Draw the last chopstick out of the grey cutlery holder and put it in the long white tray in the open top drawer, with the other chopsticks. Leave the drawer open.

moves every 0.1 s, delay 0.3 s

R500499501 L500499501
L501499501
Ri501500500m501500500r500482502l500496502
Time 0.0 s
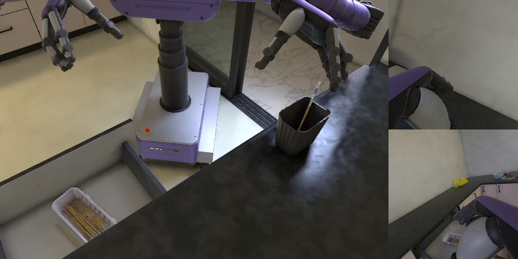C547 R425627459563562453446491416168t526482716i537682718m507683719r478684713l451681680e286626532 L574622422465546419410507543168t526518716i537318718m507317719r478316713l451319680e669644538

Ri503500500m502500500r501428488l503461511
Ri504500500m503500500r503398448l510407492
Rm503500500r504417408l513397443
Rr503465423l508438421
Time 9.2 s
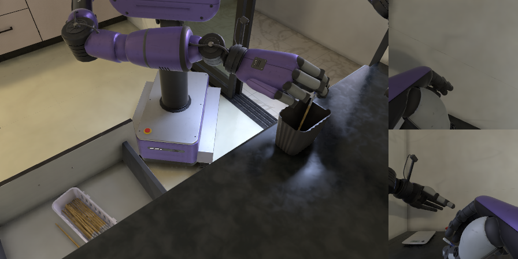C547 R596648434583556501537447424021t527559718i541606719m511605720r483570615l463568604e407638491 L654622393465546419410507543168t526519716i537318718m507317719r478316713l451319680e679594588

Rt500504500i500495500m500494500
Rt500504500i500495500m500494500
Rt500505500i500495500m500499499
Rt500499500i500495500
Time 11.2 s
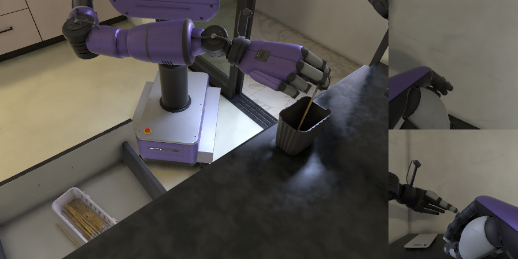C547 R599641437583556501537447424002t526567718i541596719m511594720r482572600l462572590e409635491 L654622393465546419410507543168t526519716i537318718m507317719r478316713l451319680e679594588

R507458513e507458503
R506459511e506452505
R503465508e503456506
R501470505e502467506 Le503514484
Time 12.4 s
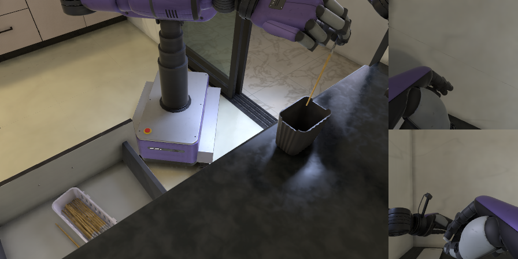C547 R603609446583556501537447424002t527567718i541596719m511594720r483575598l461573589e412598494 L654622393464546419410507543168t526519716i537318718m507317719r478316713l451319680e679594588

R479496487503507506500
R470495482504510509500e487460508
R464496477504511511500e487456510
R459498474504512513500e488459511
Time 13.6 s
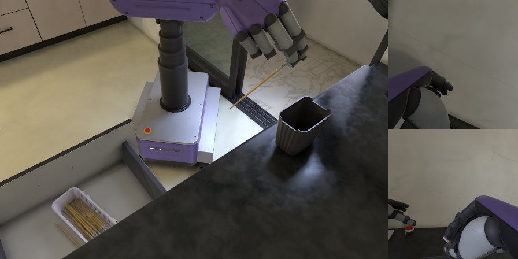C547 R564609419559579482516467407002t527567718i541596719m511594719r483575598l461573589e399569501 L654622393464546419410507543168t526519716i537318718m507317719r478316713l451319680e679594588

R454509476503511509500
R455511476503510509500t500511497i499496499m500493496
R455511478503510509500
R455511478503510508500
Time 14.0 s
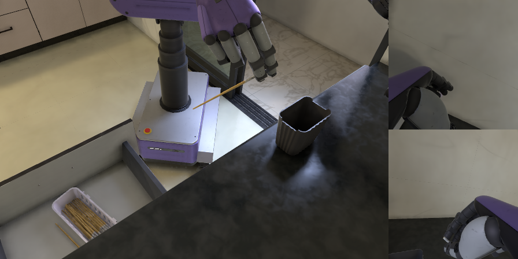C547 R544612408545586477504473404002t527567718i541596719m511594719r483575598l461573589e395567502 L654622393464546419410507543168t526519716i537318718m507317719r478316713l451319680e679594588

R455513478503510508500e497520491
R454515478503510508500
R454518478503510507500
R456517479502509507500
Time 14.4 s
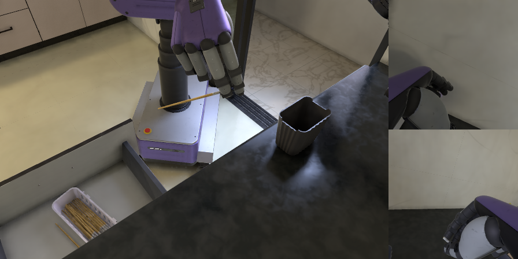C547 R524618397533591475492476403002t527567718i541596719m511593719r483575598l461573589e391567501 L654622393464546419410507543168t526519716i537318718m507317719r478316713l451319680e679594588

R456518480502509507500e498524490
R456520480502509506500e498526489
R456523479502509506500e498524491
R456525480502509505500
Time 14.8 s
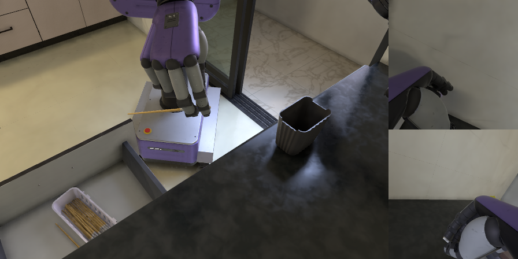C547 R507624389523594475482479404002t527567718i541596719m511593719r483575598l461573589e387572499 L654622393464546419410507543168t526519716i537318718m507317719r478316713l451319680e679594588

R458524482502509505500e500530489
R458526482502509505500e501535488
R459529482502508504500e501529490
R460531482502508504500
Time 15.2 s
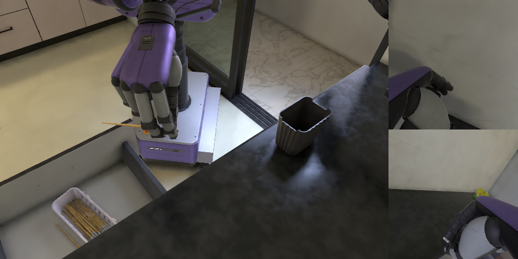C547 R485635378512596476470480407002t527567718i541596719m511593719r483575598l461573589e383578496 L654622393465546419410507543168t526519716i537318718m507317719r478316713l451319680e679594588

R461532484501508503500e500535490
R463533484501507503500e500539489
R464537484501507503500
R466538485501507502500
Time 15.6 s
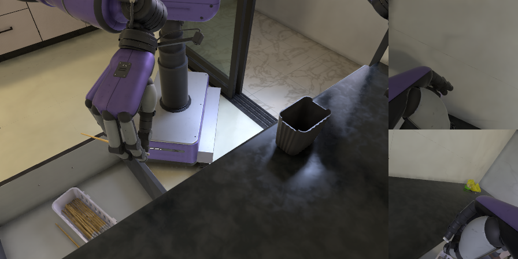C547 R468648370504598478460482410002t527567718i541596719m511593719r483575598l461573589e379587493 L654622393465546419410507543168t526519716i537318718m507317719r478316713l451319680e679594588

R468539487501507502500
R470541488501507502500e509530495
R473544488501507501500e512531495
R476545489500506500500e511531495
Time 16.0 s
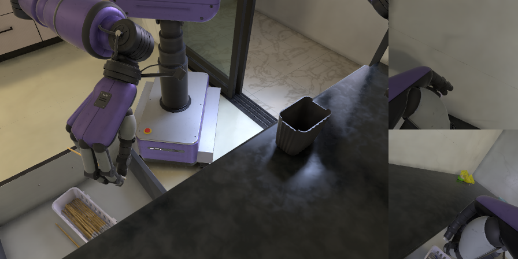C547 R452664363500598481451483414002t527567718i541596719m511593719r483575598l461573589e376599490 L654622393465546419410507543168t526519716i537318718m507317719r478316713l451319680e679594588

R479548491500505500500
R481549492500504500500
R486548494e511544497
R490542495e511543498
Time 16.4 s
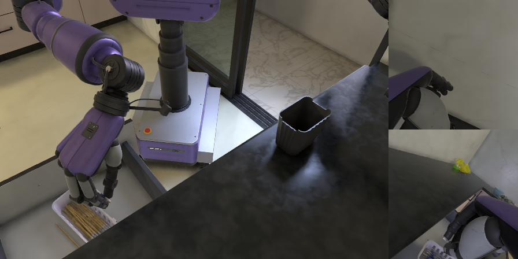C547 R440683357497599484444485419002t527567718i541596719m511593719r483575598l461573589e376609489 L654622393465546419410507543168t526519716i537318718m507317719r478316713l451319680e679594588

R493536497t499511497
R496528499
R499519501
R500507501499501500500
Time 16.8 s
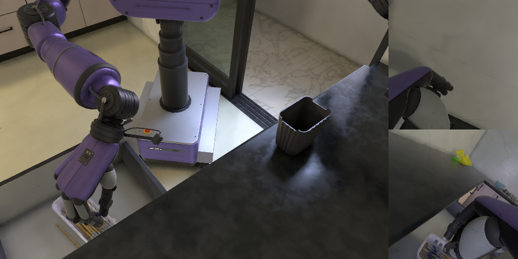C547 R434703354497599486441487420002t527567718i541596719m511593719r483575598l461573589e376622488 L654622393465546419410507543168t526519716i537318718m507317719r478316713l451319680e679594588

hold
R501498502
hold
R501503500499499501500
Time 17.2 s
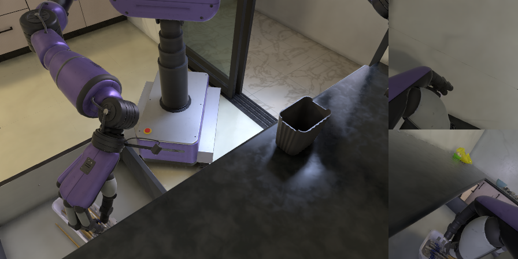C547 R433710353497599485441486421002t526567718i541596719m511593719r483575598l461573589e376628488 L654622393465546419410507543168t526519716i537318718m507317719r478316713l451319680e679594588

R503511498498498501500e514522501
R505519497497498500500e516530501
R504526496496498500500
R503525497495498501500
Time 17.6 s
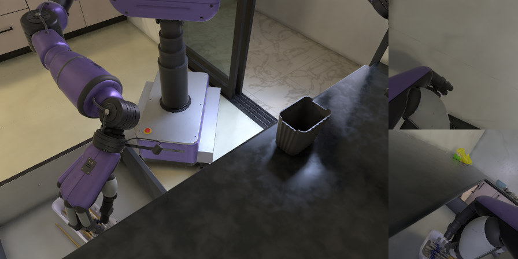C547 R434711353496599484442485420002t526567718i541596719m511593719r483575598l461573589e376629488 L654622393465546419410507543168t526519716i537318718m507317719r478316713l451319680e679594588

R502521500
R501517501497499500500
R500512501
R499507502
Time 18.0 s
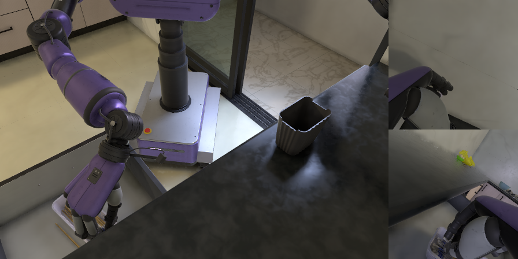C547 R436721351496598480444481419002t526567718i541596719m511593719r483575598l461573589e378637488 L654622393465546419410507543168t526519716i537318718m507317719r478316713l451319680e679594588

R500502502
hold
R500498501
hold
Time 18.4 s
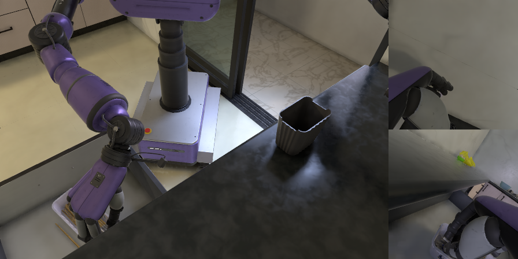C547 R435726350496597478445480419002t526567718i541596719m511593719r483575598l461573589e378641489 L654622393465546419410507543168t526519716i537318718m507317719r478316713l451319680e679594588

Rt499507498i500498499m499496498
R500497502t500501500i500499500m500499500
R500496502t500499500i500501500m500501500
R500494503t500498500i500503500m500502500
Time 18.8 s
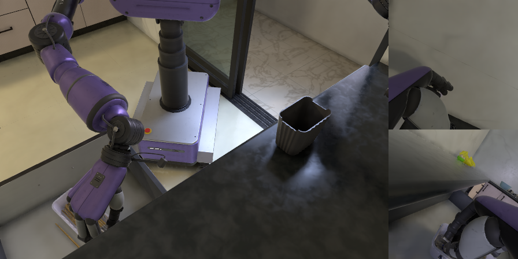C547 R436726350496598478445480419002t526567718i541596719m511593719r483575598l461573589e378641489 L654622393465546419410507543168t526519716i537318718m507317719r478316713l451319680e679594588

R500491503t500497500i500504500m500504500
R500487502t500494500i500506500m500508500r500499503l500499502
R500483501t500496499i500504500r500495506
R500476502i500502500r500497510l501497509e510492498
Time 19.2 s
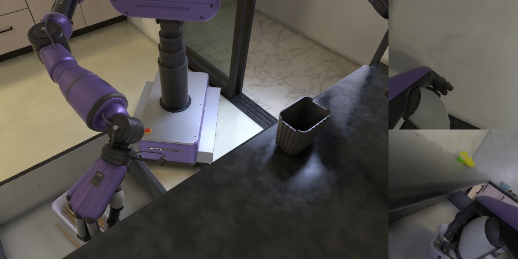C547 R436725351496597478445479419006t526564719i542598719m511595719r483575598l461573589e377641489 L654622393464546419410507543168t526519716i537318718m507317719r478316713l451319680e679594588

R499468504t500500499r500499507l503495508e506487498
R497458506r500499504l502498508e502484498
R495453508t500501500r500500504l501499506e499482499
R493452511r500500504l500501505e496482499
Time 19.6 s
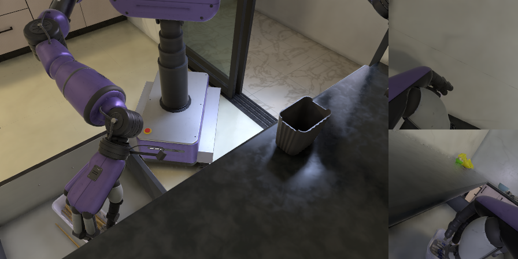C547 R436717351496597477445479419017t526560718i542603719m511603719r483571606l462570595e375637489 L654622393464546419410507543168t526519716i537318718m507317719r478316713l451319680e679594588

R493454514r500500504l500500503e495482499
R491456517r500500504e491483501
R491458518e492484501
R489464519e492487501
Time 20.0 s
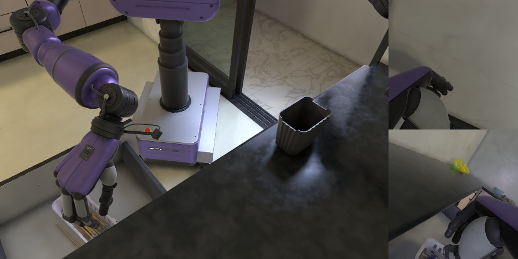C547 R433698355496597476445478420016t526561717i542603719m511603719r483571612l462569603e368627488 L654622393464546419410507543168t526519716i537318718m507317719r478316713l451319680e679594588

R490471518
R492479516
R493484512
R497492507
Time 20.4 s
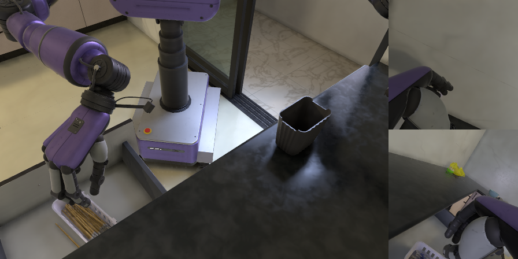C547 R429681362497597476445478420016t526561717i542603719m511603719r483571615l462569604e359618490 L654622393464546419410507543168t526519716i537318718m507317719r478316713l451319680e679594588

R499497502
hold
R500499501
hold
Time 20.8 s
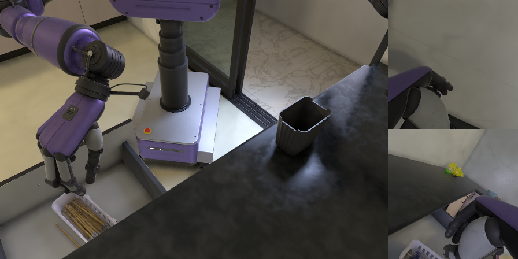C547 R427676366497597477445479419016t526561717i542603719m511603719r483571615l462569604e353615491 L654622393464546419410507543168t526519716i537318718m507317719r478316713l451319680e679594588

hold
R500498501
R500498500
hold
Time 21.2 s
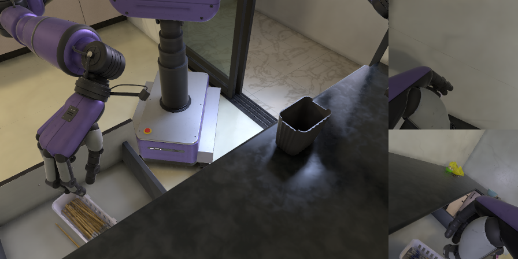C547 R427676366496598478445480419016t526561717i542603719m511603719r483571615l462569604e354615491 L654622393465546419410507543168t526519716i537318718m507317719r478316713l451319680e679594588

hold
hold
hold
hold
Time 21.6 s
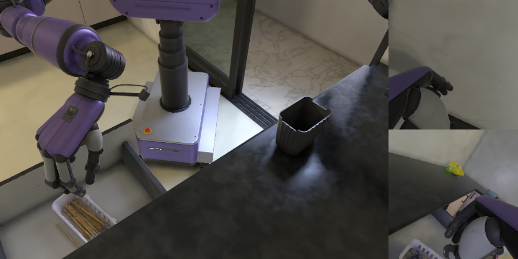C547 R427676366496598478445480419016t526561717i542603719m511603719r483571615l462569604e354615491 L654622393465546419410507543168t526519716i537318718m507317719r478316713l451319680e679594588

hold
hold
hold
hold
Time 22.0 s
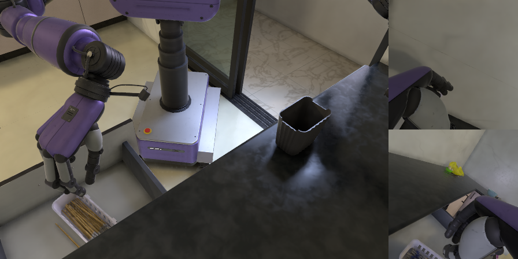C547 R427676366496597478445480419016t526561717i542603719m511603719r483571615l462569604e354615491 L654622393465546419410507543168t526519716i537318718m507317719r478316713l451319680e679594588

hold
hold
hold
hold
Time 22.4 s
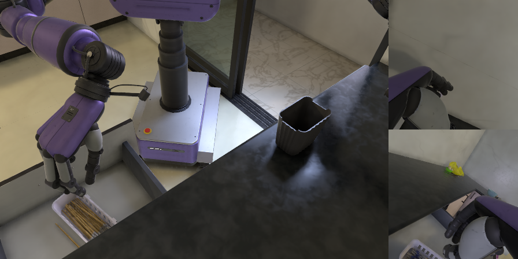C547 R427676366496597478445480419016t526561717i542603719m511603719r483571615l462569604e354615491 L654622393465546419410507543168t526519716i537318718m507317719r478316713l451319680e679594588

hold
hold
hold
hold
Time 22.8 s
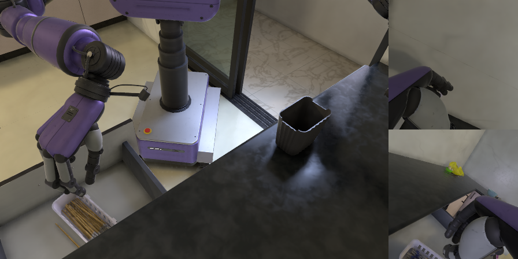C547 R427676366496597478445480419016t526561717i542603719m511603719r483571615l462569604e354615491 L654622393465546419410507543168t526519716i537318718m507317719r478316713l451319680e679594588

done
